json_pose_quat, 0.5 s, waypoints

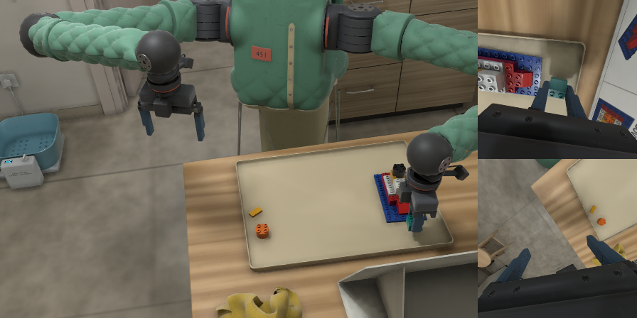R 729 -103 263, 0 0 -100, 0 100 0, 110. L 711 439 54, 0 0 -100, 98 20 0, 31. Camera 1605 334 1067, -69 -23 -68, -25 97 -8
{"right": {"position": [0.729, -0.103, 0.263], "rotation": [0.001, 0.000, -1.000, 0.001], "gripper": 0.110}, "left": {"position": [0.711, 0.439, 0.054], "rotation": [0.002, 0.632, 0.775, -0.002], "gripper": 0.031}}

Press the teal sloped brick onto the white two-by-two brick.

{"right": {"position": [0.728, -0.104, 0.263]}, "left": {"position": [0.658, 0.423, 0.112], "rotation": [0.000, 0.861, 0.509, 0.000], "gripper": 0.029}}
